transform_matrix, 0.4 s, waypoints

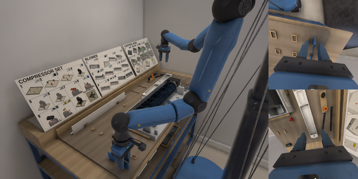R 603 -443 203, 0 0 -100, 100 -7 0, 51. L 328 525 44, 0 0 -100, 1 100 0, 34. Base. Camera -1 909 666, 50 -73 -46, -83 -56 -2
right matrix: 0.068 0.998 -0.004 0.603 0.998 -0.068 0.004 -0.443 0.004 -0.004 -1.000 0.203; gripper: 0.051
left matrix: -1.000 0.005 0.001 0.328 0.005 1.000 -0.003 0.525 -0.001 -0.003 -1.000 0.044; gripper: 0.034
base: 0.000 0.000 0.000

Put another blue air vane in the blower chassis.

right matrix: 0.067 0.998 -0.004 0.603 0.998 -0.067 0.003 -0.443 0.003 -0.004 -1.000 0.203
left matrix: -1.000 0.005 0.003 0.328 0.005 1.000 0.000 0.527 -0.003 0.000 -1.000 0.044; gripper: 0.000
